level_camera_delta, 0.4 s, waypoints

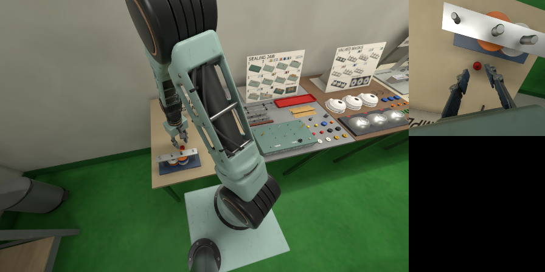R -128 642 388, 1 100 -1, -73 0 -69, 46. Base. Camera 704, 0 83 56, 100 0 0

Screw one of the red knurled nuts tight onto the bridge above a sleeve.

R500537500501500500500
